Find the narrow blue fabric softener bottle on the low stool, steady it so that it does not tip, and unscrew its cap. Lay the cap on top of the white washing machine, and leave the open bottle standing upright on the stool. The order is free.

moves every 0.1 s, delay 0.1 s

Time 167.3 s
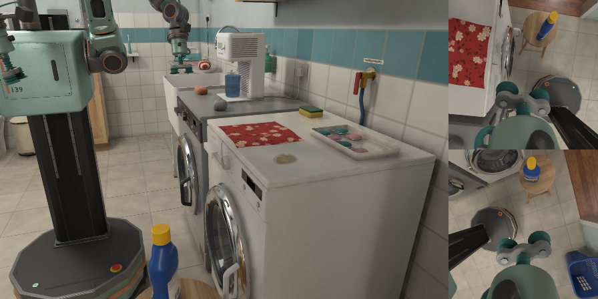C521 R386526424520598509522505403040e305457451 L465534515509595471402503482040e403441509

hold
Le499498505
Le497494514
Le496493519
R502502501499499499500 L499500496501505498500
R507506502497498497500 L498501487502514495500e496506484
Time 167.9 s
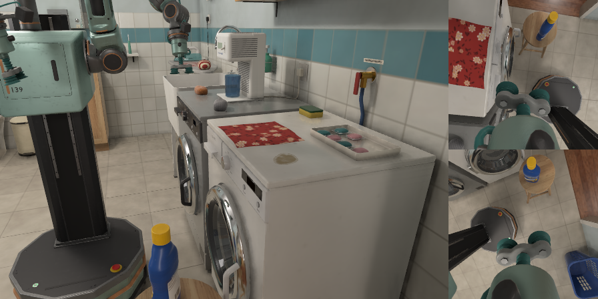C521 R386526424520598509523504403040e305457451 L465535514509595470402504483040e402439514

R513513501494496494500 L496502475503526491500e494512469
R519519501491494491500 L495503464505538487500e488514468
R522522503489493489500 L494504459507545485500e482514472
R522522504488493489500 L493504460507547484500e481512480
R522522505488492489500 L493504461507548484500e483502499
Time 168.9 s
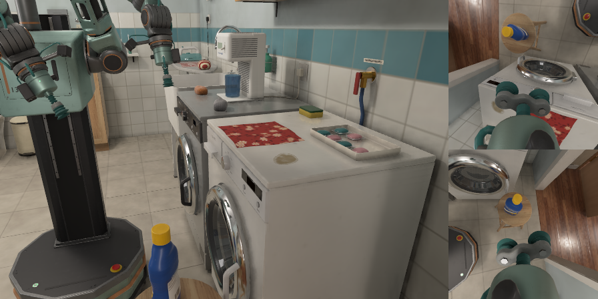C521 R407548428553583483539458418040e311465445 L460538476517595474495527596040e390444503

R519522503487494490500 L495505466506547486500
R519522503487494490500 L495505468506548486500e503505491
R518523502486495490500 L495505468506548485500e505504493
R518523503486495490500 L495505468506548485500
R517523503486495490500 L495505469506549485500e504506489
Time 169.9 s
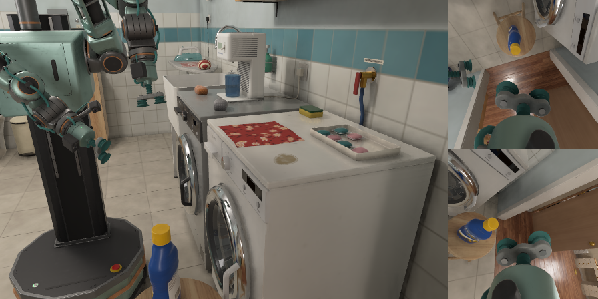C521 R428573431583542463526412460040e331489440 L455544441516593468593475473040e395449494

R515523502486497490500e517541499 L495506475507547483500e506506491
R514523502486497490500e520540504 L496505477507547483500e506506492
R514522502485498490500e521541509 L497506478507547483500e506507491
R514522503485498490500e517550508 L497506478507548483500e505508490
R512520503487499490500e508555504 L497506481506543484500e503507491
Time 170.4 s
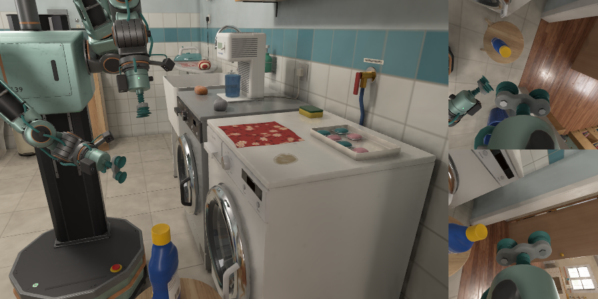C521 R436585433590515459510401487040e340512440 L453547427516593467524464410040e399452489

R508516502490499492500e502549502 L498504486504533487500e504504495
R504510501493499495500e500534502 L497502492503521492500e503503497
R502504501e501515502 L499500497501510497500
Re500505500
L500500501500500500500
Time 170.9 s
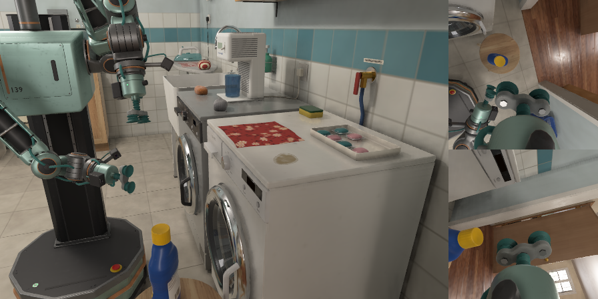C521 R439591433591500459500400500040e342532441 L452549422516593466477470407040e401455486

hold
R499501499 L500501500
R499504500e501504501 L500504500e499505500
R500509501e501509501 L500509500e499510500
R501514500e500514500 L500514500e499514501
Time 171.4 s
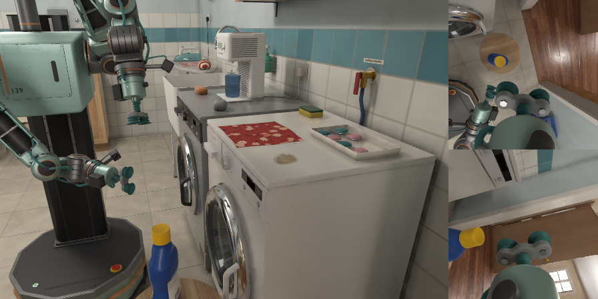C521 R439593433591500459500400500040e342534441 L452551422516593466477470407040e401456485

R500518499e500519500 L500518500e500518500
R500522500e501523501 L500522500e500521499
R500525500e501525502 L500524500e500522498
R500524500e501524501 L500524500e500521499
R500521501e500521500 L500521500e500520500
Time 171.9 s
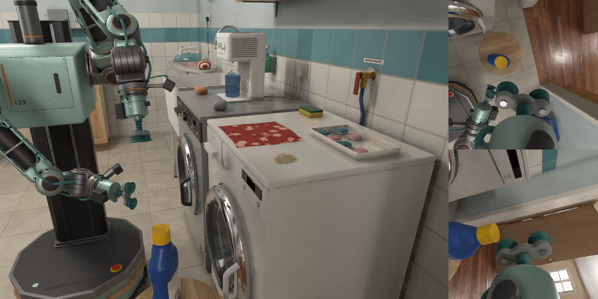C521 R439605433591500459500400500040e342545442 L452562422516593466477470407040e401466485

R500520501e500520500 L500520500e500520500
R500518500e500519500 L500518500e499519501
R500519500e500520500 L500519500e500519501
R499518500e500519500 L500519500e500519501
R499520500e500520500 L499521501e499520500
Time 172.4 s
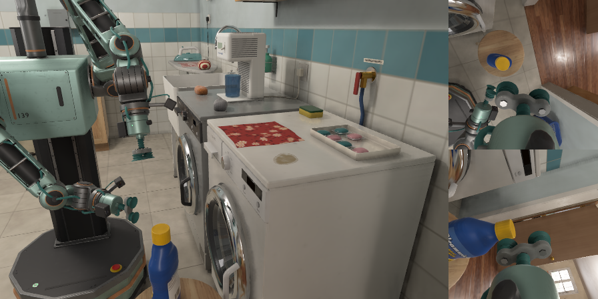C521 R439616433591500459500400500040e342556442 L452574422516593466477470407040e401477485

R500519500e500519500 L500519500e499519500
R500520500e501520501 L500519500e500519500
R500519500e500520500 L500519500e500519501
R500519500e500520500 L500520500e500520501
R500519500e500520500 L500519500e499520501
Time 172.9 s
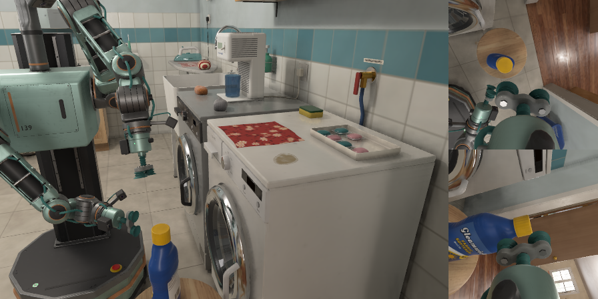C521 R439627433591500459500400500040e342567442 L452585422516593466477470407040e401488485

R500520501e500521500 L500520500e499520500
R500520500e500520500 L500520500e499520500
R500520500e501521501 L500520500e500520500
R500519500e500520500 L499519500e500519501
R500518500e500519500 L499519500e500519501
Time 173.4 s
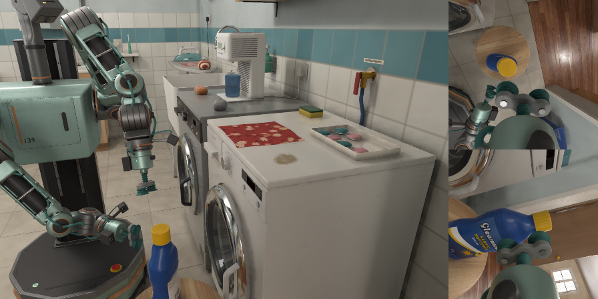C521 R439638433591500459500400500040e342578442 L452596422516593466477470407040e401500485

R499518500e500519500 L500518501e499519501
R500516500e500516499 L500515501e499518502
R500510500e500511499 L500510500e499513503
R500505500 L500505500e500507502
hold
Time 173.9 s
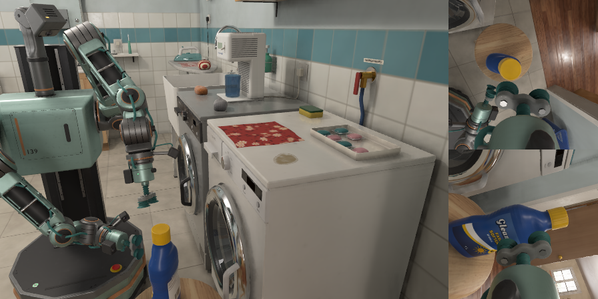C521 R439646433591500459500400500040e342587441 L452604422516593466477470407040e401509486

hold
hold
L500502499501500500500
R503500500 L504506497504500502500
R507500500e499507500 L508511495509500504500
R511501500e499512500 L510517494512500506500
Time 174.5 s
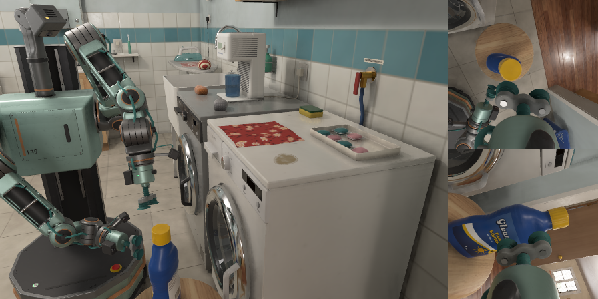C521 R440646433591500459500400500040e342588441 L453605421515594469477473407040e402511485

R512500498e500511501 L509520493514500507500
R512500498e500510502 L507521495515500506500
R512500498e500512502 L505522497514500506460
R512500497e501512503 L503521498510500505500
R511500496500500500460e500511503 L502517499506500503500
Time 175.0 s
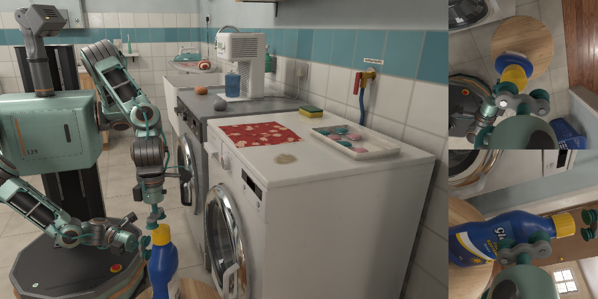C521 R446646432591500459500400500040e342594442 L457616418503600494479495402040e416522476

R509499497e501509503 L500513500
R507499498e500509502 L499511501
R506500498e500509502 L499510500
R506500497e499509502 L500510500
R506501497500500500500e499508502 L500514499498500501500
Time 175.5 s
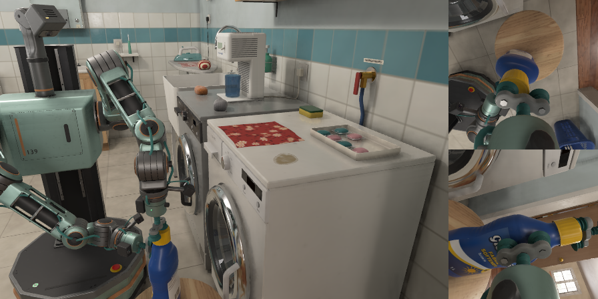C521 R451646431591500459500400500000e342599444 L458622418501600501479501402000e419528472

R505502497e499507502 L500517499
R505502497e499508502 L500520499497500501500
R506502497e500508503 L500522499
hold
L499517500
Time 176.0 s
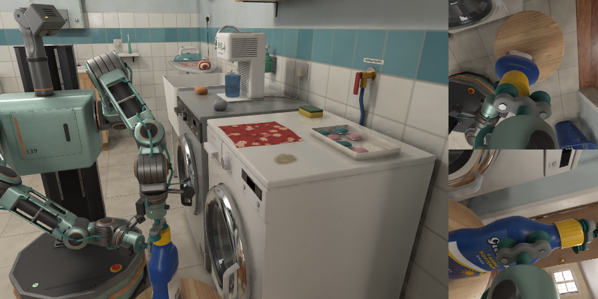C521 R453645430591501459501400500000e340602444 L458624418501600501479501402000e419529471

hold
R505502496
hold
L499515499497498502500
L500516499497494502500
L501517499497488501500
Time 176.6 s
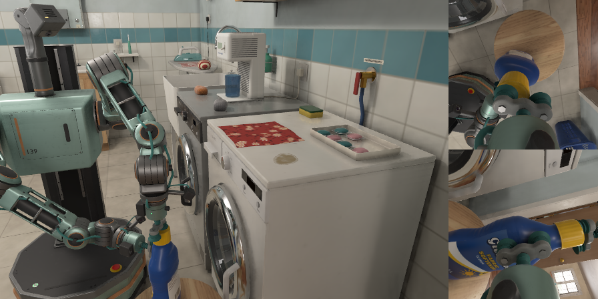C521 R453645430591501459501400500000e340603444 L458625418501600500479501402000e420529471

L501517500497482501500
R505502499 L501516500497476501500
L501516499497469501500
Re501508504 L502515500497463501500
R505502501 L503513501498457500500
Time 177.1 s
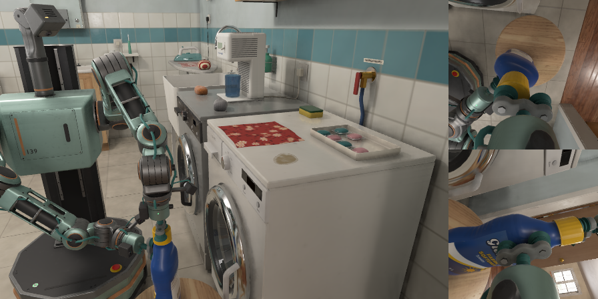C521 R452646429591501459501400500000e340602444 L460625418501600500520500402000e423529472

R504502501500500498500e500509504 L503510502498452500500
Re500509504 L502507503498450499500
R503502501 L502505504498448499500
R501502501500500498500 L502503506499447499500
L501502506500447499500
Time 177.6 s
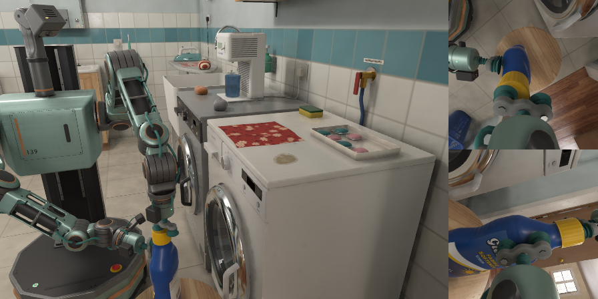C521 R453646429591500459501400500000e339605443 L462625421501600500590499457000e429526477

R501502501 L500502506500447498500
L498501507500447498500
L497501506500447498500
L496501505501447499500
L495501505501446499500
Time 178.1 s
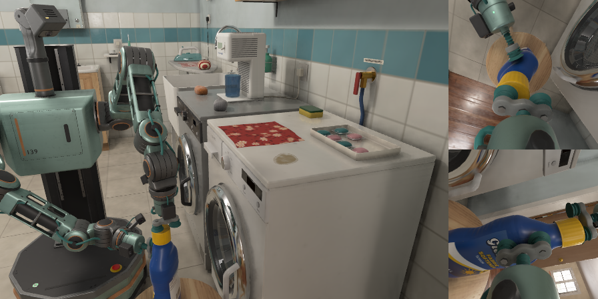C521 R453646429591500458500400500000e339605443 L462625424501600500584499554000e437524483

L494501504501447499500
L493501502502448499500
L493501501502447500500
L493501499502446500500
L493500498502447501500
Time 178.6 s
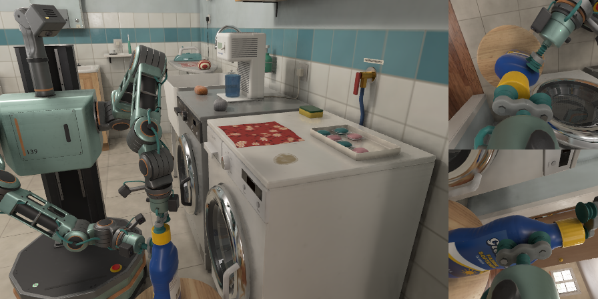C521 R453646429591500458500400500000e339605443 L458624426500600500498500600000e444525487

L493500497502448501500
L494500496502447501500
L495500495501446502500
L496500494501447502500
L497499493501447503500
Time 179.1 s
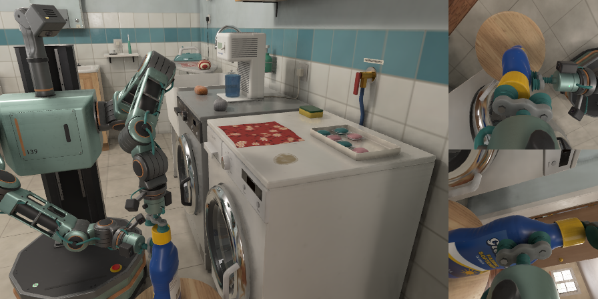C521 R453646429591500458500400500000e339605443 L455624424501600500415501552000e450530488

L498499492500449503500
L500498494500459503500
L500497496500471503500
L500494498500484502500
L500491499
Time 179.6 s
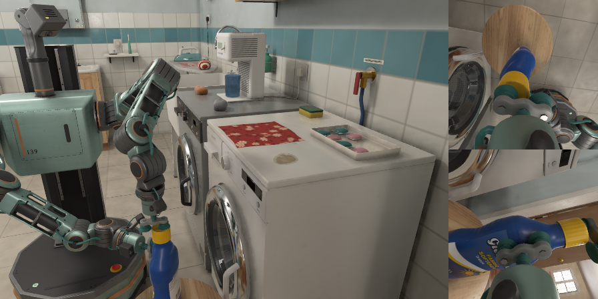C521 R453646430591500459500400500000e339605444 L455623421500600500402500479000e453535486

L500493500499500503500
hold
L501501500
hold
hold
hold
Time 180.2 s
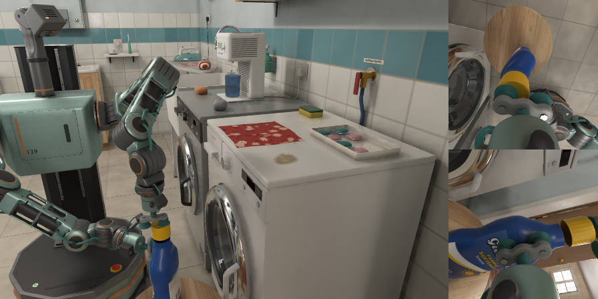C521 R453646430591500459500400500000e339605444 L455621421501600500403500477000e452534487

L500488500
R500502501499500499530 L501474500
L502464501498500501500
R499502501 L505458503495500500500
R499501501500500498500 L511454507490500498500
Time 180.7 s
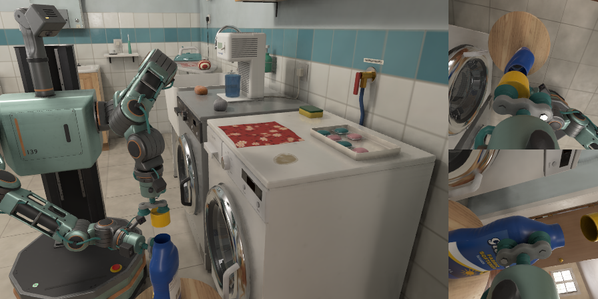C521 R453646430591500459500400500040e339605444 L455608421502600498403502477000e451529489

R498500502 L517455511485501495500
R496500503 L523456515483501492500
R494500503 L528459518484500491500
R489499505 L534463522490500493500
R483498508 L539466525497500496500
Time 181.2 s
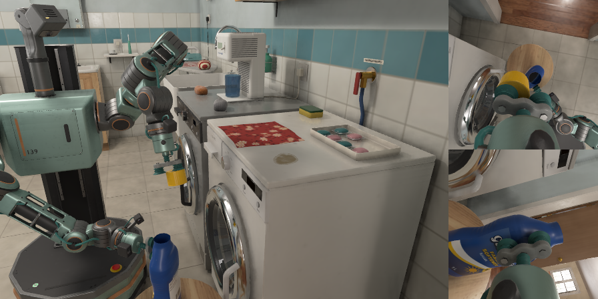C521 R450646431591499459499400500040e338605443 L468584429519594472404512475000e456517512

R475495510 L543470527500500498500
R468490514 L546474529502500498500
R467486515 L548479530503500498500
R468483514 L549483531503500499500
R469480514 L550489532505500501500
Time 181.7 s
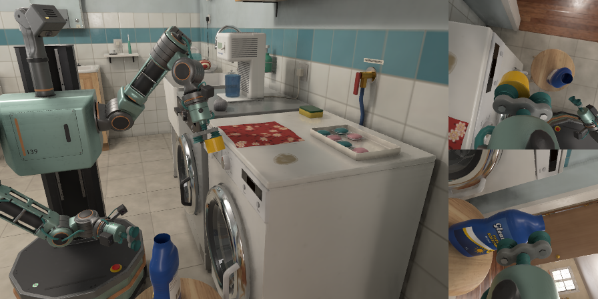C521 R435641438591499459499400500040e332597435 L493569446527593474405520474000e458513527

R472478513 L550494532508500505500
R477481510 L548500531511500510500
R485486506 L542507527512500514500
R493493503 L534511522511501516500e494518446
L526514517509501515500e496524447
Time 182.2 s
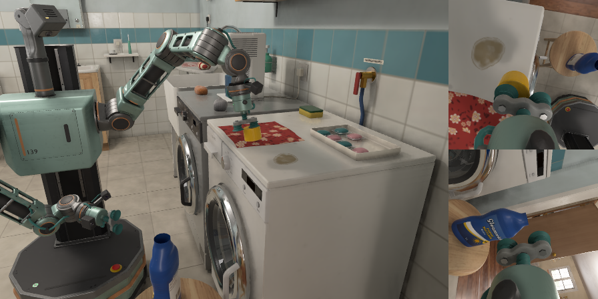C521 R422632444591499459499400500040e328587430 L518569462514599491404511476000e458516519

L518517511506501511500
L513521509504500509500
L507521506502500506500
L502518502500500504500
L499514501499500504500
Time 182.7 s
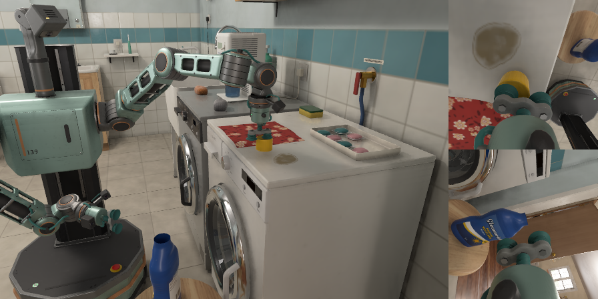C521 R422632444591499459499400500040e328587430 L526578467501600500403501477000e460526503

L499510501
L499506501
L499503500499500504500
L499502500
hold
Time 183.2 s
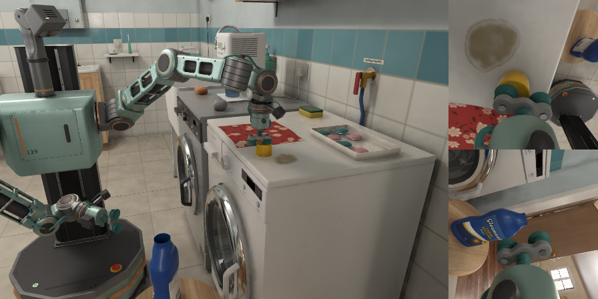C521 R422631444591499459499400500040e328587430 L526582467499600500403499477000e462528504

L499502500500500501530
L499501501
L500500501
L500498501
L500498500
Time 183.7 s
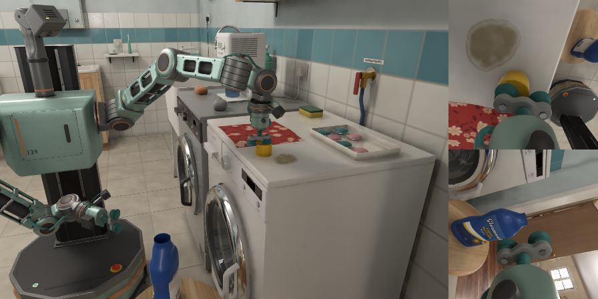C521 R422632444591499459499400500040e328587430 L526581467499600500403499477040e461527504

L500494500
L499489500500500500500
L499483500499500498500
L498477501497500496500
L495471503494500491500
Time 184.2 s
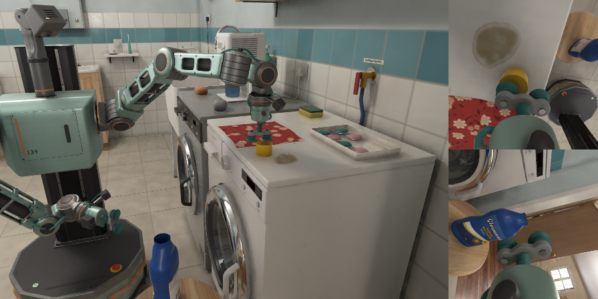C521 R422632444591499459499400500040e328587430 L526575467501600498403500477040e460526503

L492467505492500487500
L488464508492500486500
L485467509492500486500
L485474508493500488500
L487480507494500491500
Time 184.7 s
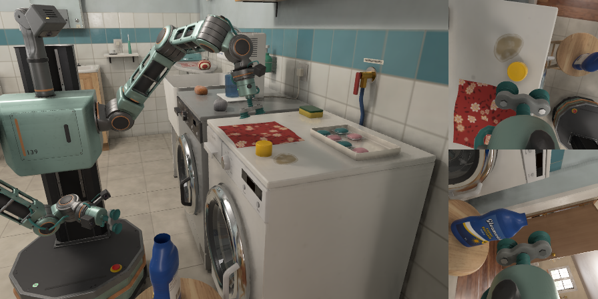C521 R422632444591499459499400500040e328587430 L520558471524596484405520476040e457512527

L492489503496500495500
hold
hold
hold
hold
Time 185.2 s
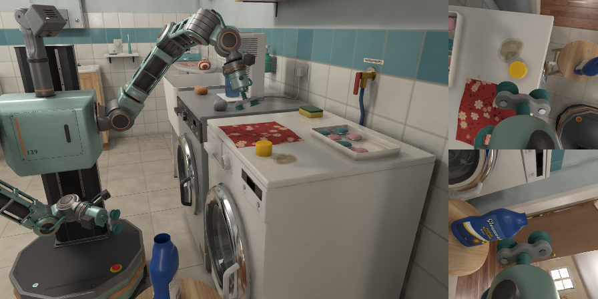C521 R422632444591499459499400500040e328587430 L517554472530593480407525475040e456510538

hold
hold
hold
hold
hold
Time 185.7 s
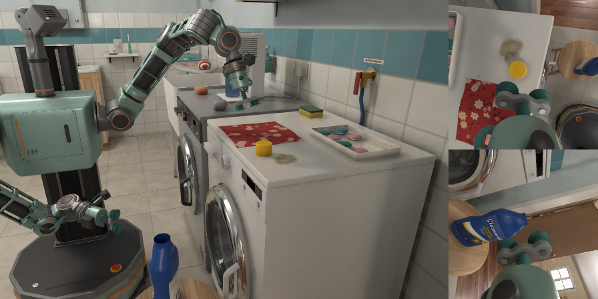C521 R422632444591499459499400500040e328587430 L517554472530593480407525475040e456510538

hold
hold
hold
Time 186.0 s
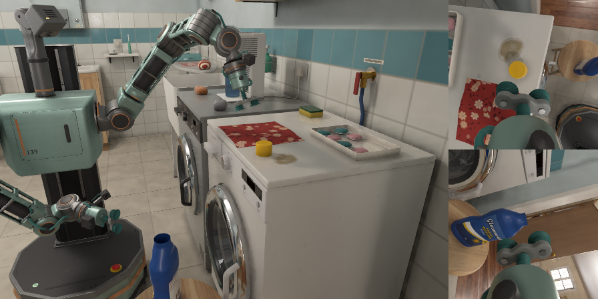C521 R422632444591499459499400500040e328587430 L517554472530593480407525475040e456510538

hold
hold
hold
hold
hold
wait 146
done
